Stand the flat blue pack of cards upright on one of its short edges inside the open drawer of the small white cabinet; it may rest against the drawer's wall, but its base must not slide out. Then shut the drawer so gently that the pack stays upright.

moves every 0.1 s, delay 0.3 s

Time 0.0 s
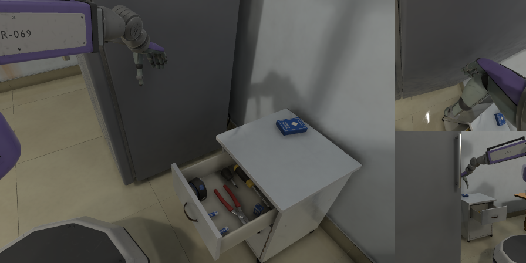C542 R459608442500600500528500596093t515490622i521603619m504605623r487605619l472601598e442551394

hold
R500499500m500499500
Ri498500500m500485501r500493502l500498501
Ri496500500m500461494r500464501l501481507
Ri495500500m501442477r501442485l504457503
Rm502449466r503439464l509440482
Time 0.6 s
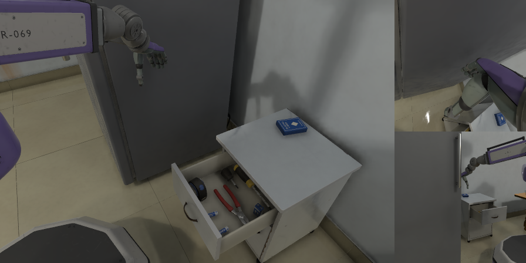C542 R459608442500600500528500596093t515490622i521603619m504604623r487605620l472601598e442551394

Rm502470470r504461462l509452467
Rr503484472l507474470
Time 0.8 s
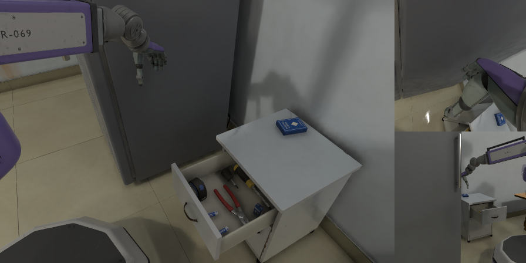C542 R459608442500600500528500596086t515490622i518603619m504578622r487583623l472591603e442551394

Rm501497493r501497489l503492484
Rm500499498r500499495
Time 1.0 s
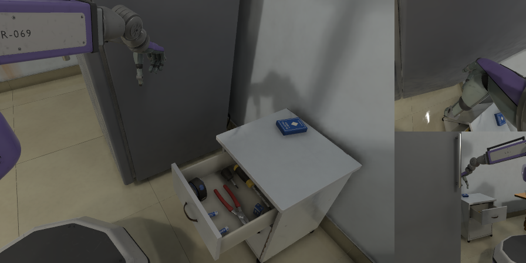C542 R459608442500600500528500596070t515490622i517603619m505548604r488548607l475559602e442551394

R508499499500499498500t500504500i499497501r500499497l501499498
R521497497500498495500t500505500i499496501
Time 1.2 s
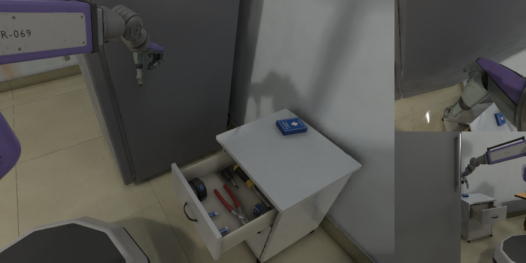C542 R459608442500600500528500596065t515490622i516603619m506537588r491532582l481534574e442551394

R534494496500496492500t500505500i500496501
R543493496500495489500t500501500i500499500
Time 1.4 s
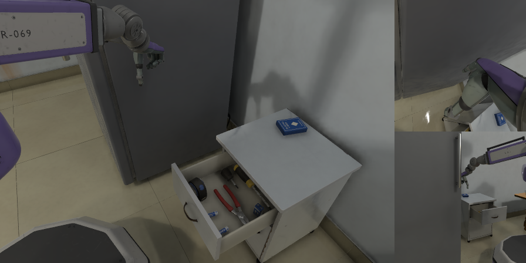C542 R459608442500600500528500596065t515490622i516603619m506536587r491532580l481532572e442551394

R550492496500494488500t500510501i500491502m500499498r500499497l501500498
R553492495500494487500t500502500i500503499m500500499r500500499l500501500
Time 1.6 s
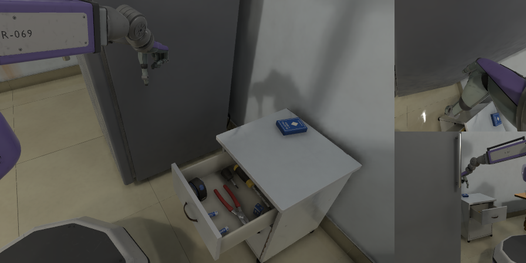C542 R464608441505600500526499597059t515494622i515600620m506536587r491531579l482532571e444551393

R554492495500494486500i500501500m500501500
R553492495500494486500t500500499m500500501
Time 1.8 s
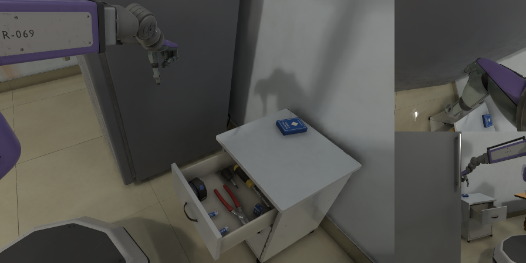C542 R474606440513599500522497598057t515495622i515599620m506536587r491531579l482532571e449551393

R554492494500494486500t500515501i500487503m500499498r500499497l501500498
R553492494500494486500t500499500i500502500m500500501r500500499l501500500
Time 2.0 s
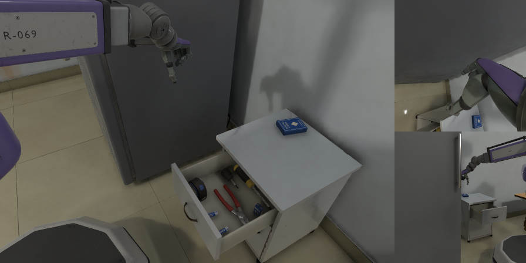C542 R486604439521598501517496598052t515500623i515597620m506536586r491531578l482532570e457550392

R554492495500494486500i500502500m500500501
R554492495500493486500t500493499i500503499r500500501
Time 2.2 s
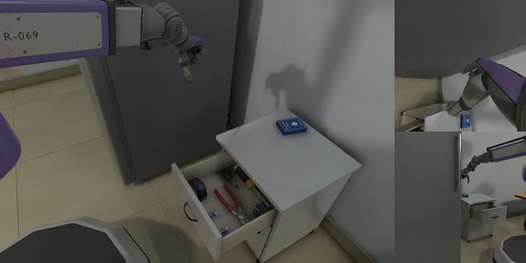C542 R497603438531595502512494599053t515499622i515599620m506536587r491531578l481532570e464550392

R554492495500494486500t500496499i500501500
R555492494500494486500i500499500
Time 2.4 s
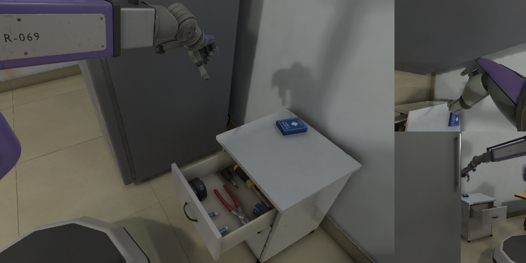C542 R509601437540592503506494600047t515504623i515595621m506536586r491531577l482532569e471550391

R555492494500494486500i500501500
R553492494500494486500t500499500
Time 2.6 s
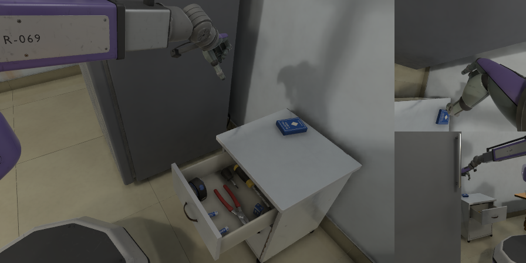C542 R521599436548587505501494600052t515499622i515597621m506536587r491531578l482532570e479550390

R554492495500494486500
R554492495500494486500
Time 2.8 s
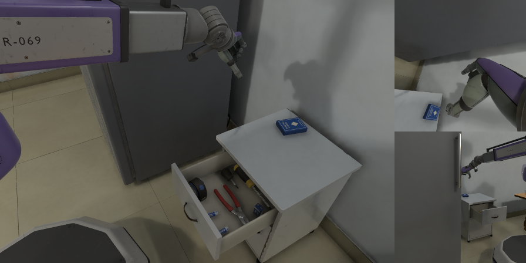C542 R533598435556582507496494600054t515498622i515597620m506536587r491531578l482532570e487551389

R553492494500494486500
R551493494500494487500
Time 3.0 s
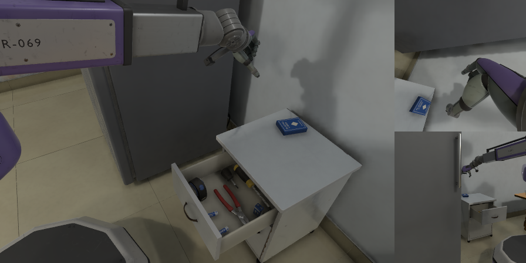C542 R544596434564577510491495599054t515497622i515598620m506536587r491531578l482532570e496551387

R544494495500495488500
R537494496500495490500
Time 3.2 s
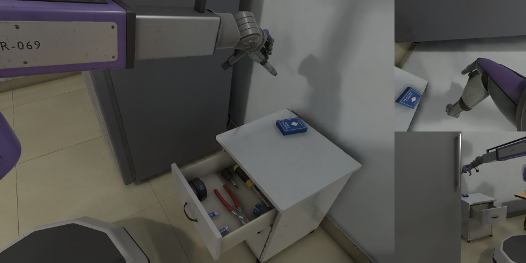C542 R556594433570570513486496599055t515497622i515598620m506536587r491531578l482532570e504552386

R525496497500497493500
hold
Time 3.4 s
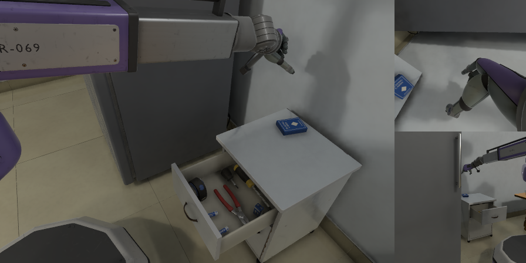C542 R567593431575564516481498598055t515497622i515598620m506536587r491531578l482532570e513553385

R501499499
hold
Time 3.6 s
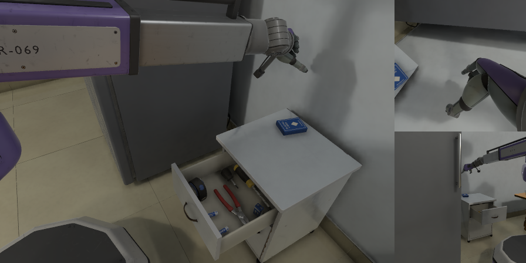C542 R574592431579559518478499597055t515497622i515598620m506536587r491531578l482532570e520554383

hold
hold
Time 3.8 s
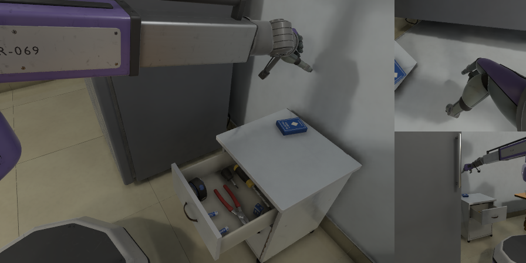C542 R576592431580558519477500597055t515497622i515598620m506536587r491531578l482532570e522555383

hold
R499498500
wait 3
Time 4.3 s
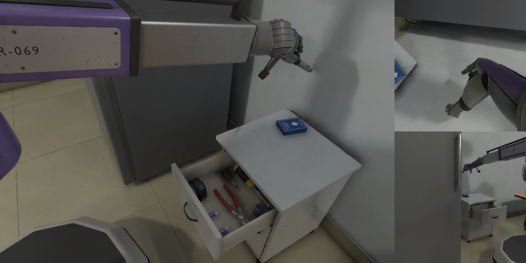C542 R576591430580557518478500597055t515497622i515598620m506536587r491531578l482532570e522555383

R499500500
R499504500e500505500
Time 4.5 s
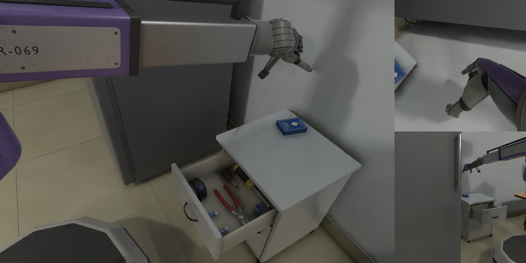C542 R575591431580557518478500597055t515497622i515598620m506536587r491531578l482532570e522554383

R499510500e501510500
R500515500e501516499
R500519499e501520499
